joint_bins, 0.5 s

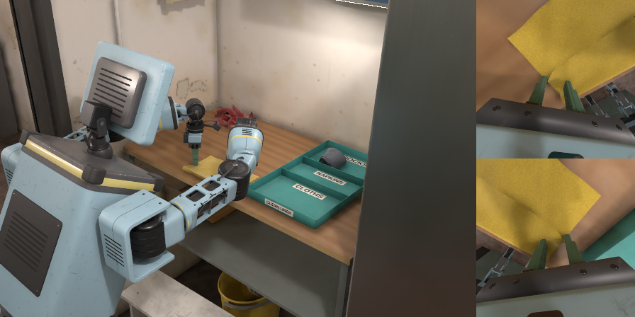R joints 120 4 -81 44 -90 98 -7, 641 -62 25, -9 6 -99, 72 -68 -11, 34. L joints 121 19 -84 54 -87 98 -11, 642 164 25, -10 -6 -99, -73 -68 12, 34. Torso joints 366. Base. Camera -555 -1113 969, 66 58 -47, 66 -75 0

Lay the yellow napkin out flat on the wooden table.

129 135 125 142 121 120 133 88 129 135 127 140 120 119 132 87 128 128 128 128
